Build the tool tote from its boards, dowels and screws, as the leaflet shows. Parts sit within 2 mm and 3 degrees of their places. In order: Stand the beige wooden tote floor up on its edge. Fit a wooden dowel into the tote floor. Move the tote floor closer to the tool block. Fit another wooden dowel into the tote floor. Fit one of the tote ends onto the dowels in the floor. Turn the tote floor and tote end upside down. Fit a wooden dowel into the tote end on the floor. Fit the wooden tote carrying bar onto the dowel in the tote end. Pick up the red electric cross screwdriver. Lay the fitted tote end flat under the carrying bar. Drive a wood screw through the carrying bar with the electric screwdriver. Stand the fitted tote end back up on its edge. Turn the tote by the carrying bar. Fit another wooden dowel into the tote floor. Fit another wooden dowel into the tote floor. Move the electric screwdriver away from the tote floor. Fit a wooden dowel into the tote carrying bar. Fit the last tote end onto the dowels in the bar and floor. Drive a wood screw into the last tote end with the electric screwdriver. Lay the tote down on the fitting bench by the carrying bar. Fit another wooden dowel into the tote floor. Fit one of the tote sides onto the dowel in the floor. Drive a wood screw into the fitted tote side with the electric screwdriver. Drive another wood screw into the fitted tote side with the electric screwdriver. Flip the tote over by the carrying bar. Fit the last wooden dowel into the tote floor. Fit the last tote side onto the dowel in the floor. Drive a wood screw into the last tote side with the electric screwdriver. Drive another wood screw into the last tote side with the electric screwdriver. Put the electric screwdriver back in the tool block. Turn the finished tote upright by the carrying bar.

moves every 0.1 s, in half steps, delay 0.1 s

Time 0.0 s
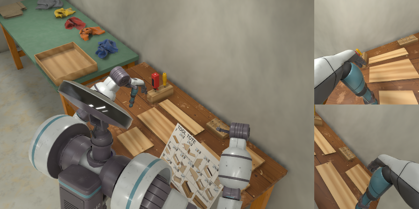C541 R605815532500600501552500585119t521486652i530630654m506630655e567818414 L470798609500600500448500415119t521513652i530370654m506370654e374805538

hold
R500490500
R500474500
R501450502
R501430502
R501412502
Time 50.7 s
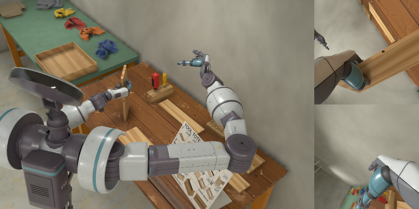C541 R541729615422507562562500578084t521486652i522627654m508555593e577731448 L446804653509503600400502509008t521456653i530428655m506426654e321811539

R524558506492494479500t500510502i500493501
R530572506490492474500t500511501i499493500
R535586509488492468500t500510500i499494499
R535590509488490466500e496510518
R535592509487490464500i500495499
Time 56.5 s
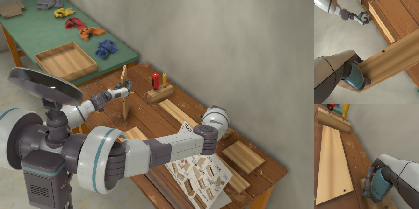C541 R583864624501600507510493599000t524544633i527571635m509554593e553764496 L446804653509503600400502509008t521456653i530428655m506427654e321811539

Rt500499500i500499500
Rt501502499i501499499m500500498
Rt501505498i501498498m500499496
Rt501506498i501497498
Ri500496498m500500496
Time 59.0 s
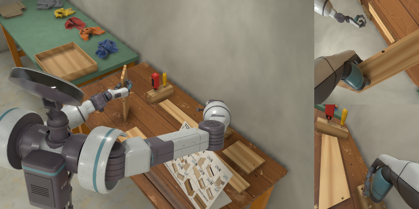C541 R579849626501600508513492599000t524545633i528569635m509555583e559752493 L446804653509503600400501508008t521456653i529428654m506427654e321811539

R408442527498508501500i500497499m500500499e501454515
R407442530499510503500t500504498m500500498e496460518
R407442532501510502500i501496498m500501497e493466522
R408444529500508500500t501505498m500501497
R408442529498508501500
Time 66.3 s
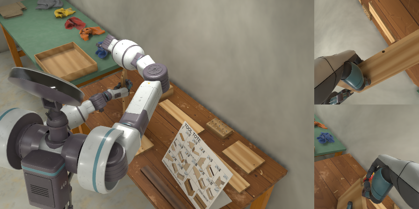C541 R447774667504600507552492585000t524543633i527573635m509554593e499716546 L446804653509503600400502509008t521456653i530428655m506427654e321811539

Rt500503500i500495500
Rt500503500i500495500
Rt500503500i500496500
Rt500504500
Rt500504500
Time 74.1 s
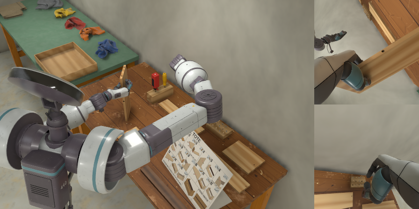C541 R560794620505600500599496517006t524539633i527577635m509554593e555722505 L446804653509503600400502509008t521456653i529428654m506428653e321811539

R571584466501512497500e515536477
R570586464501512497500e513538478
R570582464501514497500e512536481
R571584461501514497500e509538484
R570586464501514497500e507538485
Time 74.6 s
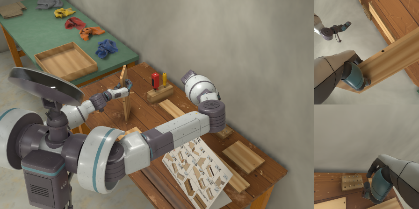C541 R578815611506600499600494504006t524539633i527577635m509554593e559731499 L446804653509503600400502509008t521456653i529428654m506428653e321811539

R571580466501512497500e504536488
R569586462499512498500e501542491
R568584465501512497500e497542492
R566586465501514497500e493544498 Lt508455477i500534482
R550590473501510497500e488546507
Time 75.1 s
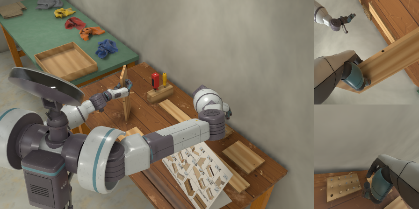C541 R596837602507600499600493493006t524539633i527577635m509554593e559741497 L446804653509503600400501509008t521456653i529428654m506428653e321811539

R529590485502506499500e481548513
R509574497e480540514
R502554499e485530512
R498528501
hold
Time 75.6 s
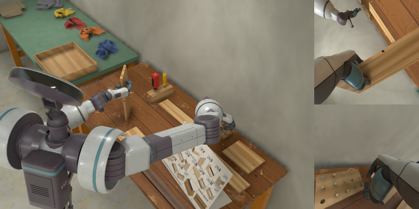C541 R602855599507600499599493489006t524539633i527577635m509554593e555751500 L446804653509503600400502509008t521456653i530428655m506427653e321811539

L500502500500500500500
hold
hold
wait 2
R499496503
R499494503
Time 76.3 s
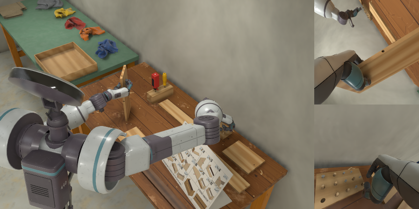C541 R602856599507600499599493489006t524539633i527577635m509554593e555752500 L446804653509503600400502509008t521456653i530428655m506427653e321811539

hold
hold
hold
R502516499
R504530499499498498500
R501540497
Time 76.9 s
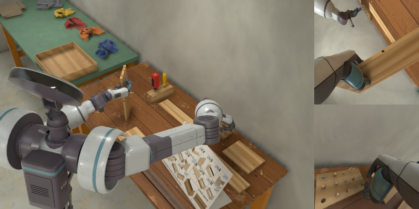C541 R602857599507600499599493489006t524539633i527577635m509554593e555752500 L446804653509503600400502509008t521456653i530428655m506427653e321811539

R500534500
R500532500
R501526502
R500516500
hold
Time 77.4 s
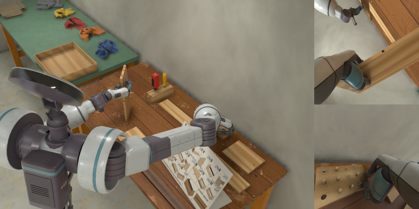C541 R602864599508600499599492490005t523540633i527577635m509554593e552758502 L446804653509503600400502509008t521456653i530428655m506427653e321811539

hold
R502508499
hold
hold
hold
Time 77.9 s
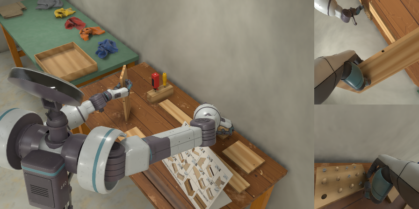C541 R602864599508600499599492490005t524540632i527577635m509554593e551758502 L446804653509503600400502509008t521456653i530428655m506427653e321811539

R502504499t501499502
Rt501499501i500498500
Rt500503501i500495500
Rt500504500
Ri500495500 Lt507455477i499535481m501515492
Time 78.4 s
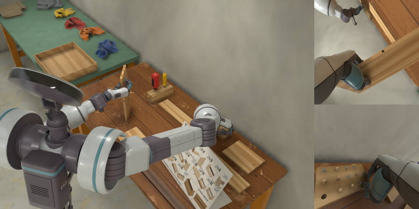C541 R602864599508600499599492490003t524541633i527574635m509554593e552758502 L446804653509503600400502509008t521456653i530428655m506427653e321811539

R502504499t500503500i500495500
Rt500502501i500495500
Rt500503501i501495500
Rt500500499i500499499
Rt501502498i501498498m500500497
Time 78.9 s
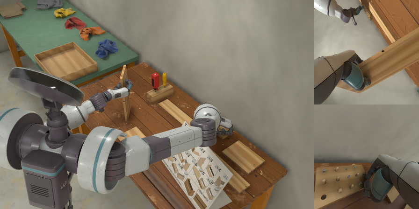C541 R602864599508600499599492490000t524544633i527569636m509554593e552758502 L446804653509503600400502509008t521456653i530428655m506427653e321811539

Rt501504497i501496497m500499496
hold
Rm500500496
Rt501504499m500500496
Rm500500496
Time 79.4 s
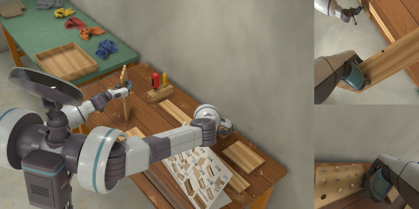C541 R602864599508600499599492490000t524545632i528568635m509554588e552758502 L446804653509503600400502509008t521456653i530428655m506427653e321811539

Rm500500496
hold
Ri501496498m500500496
hold
Rm500501497
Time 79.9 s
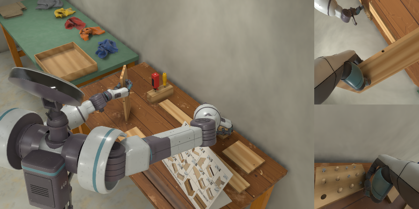C541 R602864599508600499599492490000t524545632i528568635m509554582e552758502 L446804653509503600400502509008t521456653i530428655m506427653e321811539

hold
hold
R500500500m500501499
R500490500
R500480500
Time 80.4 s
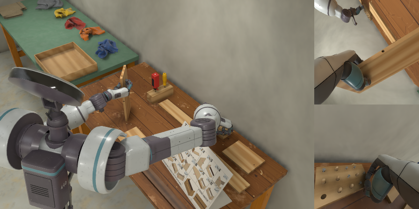C541 R602864599508600499599492490000t524545632i528568635m509555579e552758502 L446804653509503600400502509008t521456653i530428655m506427653e321811539

R501472502e509478497
R500472500e509476497
R499462503
R492456503
R467448510498494501500
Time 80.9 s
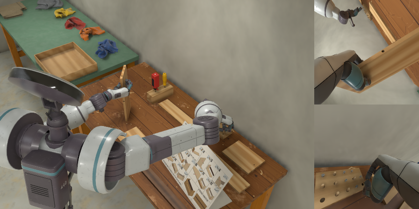C541 R602856599508600499599492490000t524545632i528568635m509555579e554753500 L446804653509503600400502509008t521456653i530428654m506427653e321811539

R438444518498488501500
R413444525501482502500e516462490
R404444529501480502500e511462496
R402446529498480501500e505466502
R400446530498480501500e501470508
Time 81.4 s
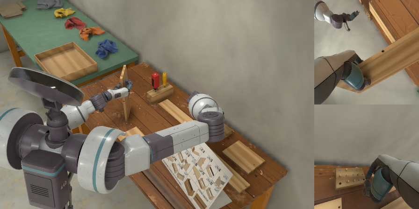C541 R584841604508600501600492503000t524545632i528568635m509555579e558744497 L446804653509503600400502509008t521456653i530428655m506427653e321811539

R400446530498480501500e498472511
R400446530499480503500e494472513
R400448530499480503500e492474518
R400446530499480503500e490474519
R402446529498480501500e489476521
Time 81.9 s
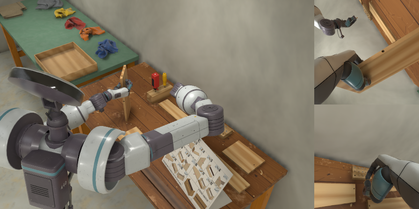C541 R558827611508600502598492520000t524545632i528568635m509555579e558737500 L446804653509503600400502509008t521456653i530428654m506427653e321811539

R403444531498480501500e485474524
R400446530498480501500e482474528
R400446530501480502500e481476528
R401444532501480502500e479474529
R403446531498480501500e476476532
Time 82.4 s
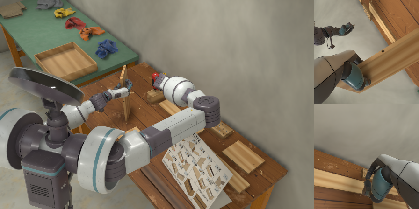C541 R533813619508600503592492537000t524545632i528568635m509555579e554731506 L446804653509503600400502509008t521456653i530428654m506427653e321811539

R402446529498480501500e474476533
R402446529500480500500e472474534
R402446529501480502500e470472534
R402446529499480503500e466474536
R402444529498478501500e464474536
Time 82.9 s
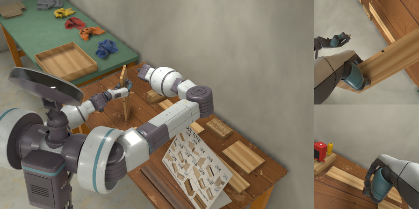C541 R508799626507600504584492553000t524545632i528568635m509555579e547724515 L446804653509503600400502509008t521456653i530428654m506427653e321811539

R400444530500478500500e461474538
R402446529500480500500e459474538
R400446530501480502500e456474537
R401444532501480502500e454474536
R402444529500480500500e452474537 Lm501515493
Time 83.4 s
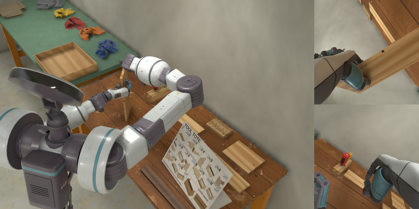C541 R482785633506600505573492568000t524545632i528568635m509555579e536717525 L446804653509503600400502509008t521456653i530428654m506427653e321811539

R404446529500480500500e449474536
R402446529500480500500e448474534
R403444531501480502500e446474533
R408450529501480502500e446478533
R420458525501482502500t502505499i500496499e452482526
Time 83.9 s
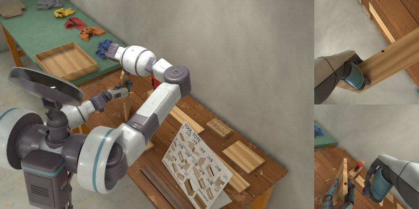C541 R455769642505600506558493581000t524545632i528568635m509555579e520709536 L446804653509502600400502509008t521456653i530428655m506427653e321811538

R435472520500486500500e461488521
R457506511500492500500e474506516
R477536508500496500500e487520511
R491546503e496524506
R497540503503498501500e501520502
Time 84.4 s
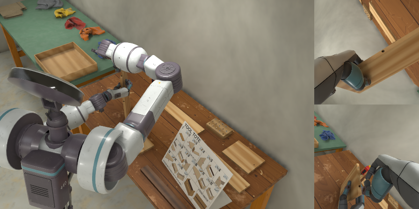C541 R445770644505600506552493585000t525546633i528569636m509555579e514710539 L446804653509503600400502509008t521456653i530428655m506427653e321811539

R500522500
R502510499
hold
hold
R501508502
R501514502
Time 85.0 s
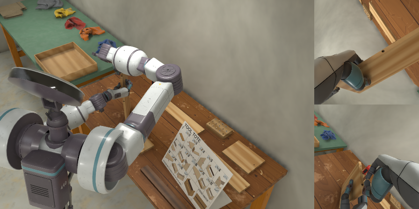C541 R445774644504600507552492585000t525546633i528569636m509555579e514712540 L446804653509503600400502509008t521456653i530428655m506427653e321811538

R502518499
R500516500
R500516500
R501514502
R501512502
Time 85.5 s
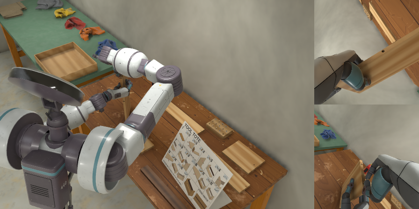C541 R445778644504600507552492585000t525546633i528569636m509555579e514715540 L446804653509503600400502509008t521456653i530428655m506427653e321811539

R501514502
R501514502
hold
hold
hold
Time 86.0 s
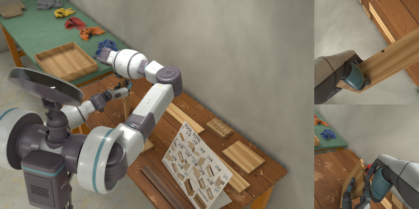C541 R445779644504600507552492585000t525545633i528568635m509555579e514716540 L446804653509503600400502509008t521456653i530428655m506427653e321811539

R501502502
hold
hold
R501502502
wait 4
Rt500503498
Rt500501500i500499500
Rt500499500i500501500
hold
Rt500499500i500501500
Rt500499500i500501500
Rt500497500i499504500
Rt500496500
hold
Rt500499500i500503500m500499505
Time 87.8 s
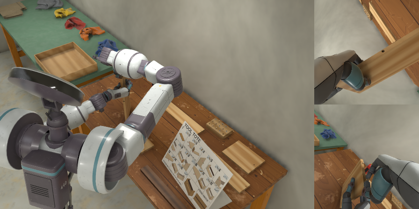C541 R445780645504600507552492585002t525541633i527573636m509555579e514716540 L446804653509503600400502509008t521456653i530428655m506427653e321811539

Rt500501500m500500507
Rm500500507
Rm500500508
Rt499501500m500500506
Rt499500500m500499505
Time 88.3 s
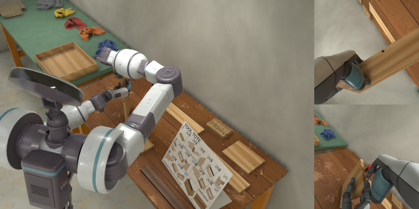C541 R445780645504600507552492585004t525541633i527575636m509555587e514716540 L446804653509503600400502509008t521456653i530428655m506427653e321811539

R500498500
R500490500m500500502
R501482502
R501476502
R501476502
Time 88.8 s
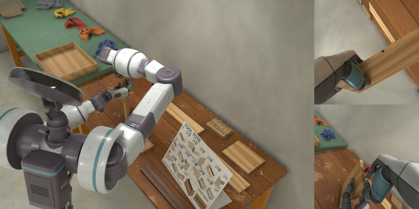C541 R445778645504600507552492585004t524541633i527575636m509554593e514715540 L446804653509503600400502509008t521456653i530428655m506427653e321811539

hold
R502496499
Ri500499500
Rt500504500i500496500
Rt500505500i500495500
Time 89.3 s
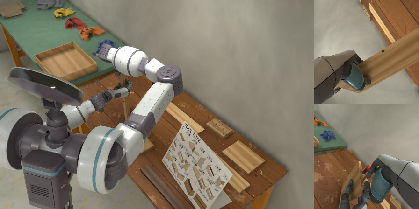C541 R445774644504600507552492585004t524541633i527575636m509555593e514714539 L446804653509503600400502509008t521456653i530428655m506427653e321811538

Ri500495500
Rt500504500i501495500
Ri501495500
Rt500503500i501495500
Rt500503500
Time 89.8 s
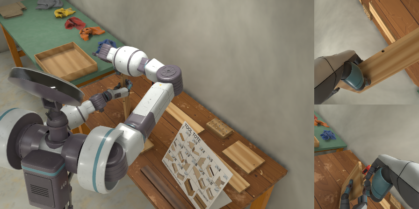C541 R445774644504600507552492585000t524547633i528567636m509555593e514714539 L446804653509503600400502509008t521456653i530428655m506427653e321811539

Rt500504500
Rt500500499i500499499
Rt500501499i500497498m500500497
Rt500501499m500499496
hold
Rm500500496
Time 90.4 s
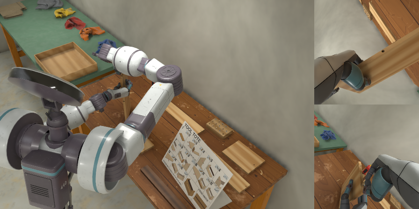C541 R445774644504600507552492585000t524548633i528565635m509555591e514714539 L446804653509503600400502509008t521456653i530428655m506427653e321811539

R502502506498500501500
R503502509494500502500m500500497
R505504513491500505500m500500498
R505504515491500505500
R507510512493500505500
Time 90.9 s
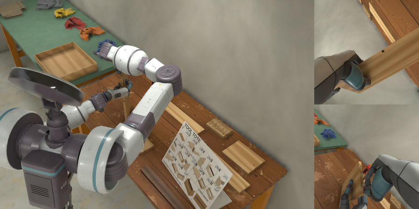C541 R445775646502600503552496585000t524548633i528565635m509554586e513714540 L446804653509503600400502509008t521456653i530428655m506427653e321811538

R505514509
R501520504498500501500
R501526502t501507497i501493496e497506503
R501530502t503517491i504484489
R501532502t505525485i506476482m500500498 Li499535482m500514494
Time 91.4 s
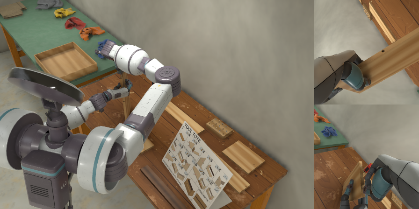C541 R446777647500600500552500586000t523550631i528564635m509554585e512715541 L446804653509503600400502509008t521456653i530428655m506427653e321811539

R501536502t505524484i506477481m500500496
R500538500i506478483
R500542500t506522484i506479483m500500496
R501548502t505522485m500501497 L501502502
R501552502t505521485i506480484
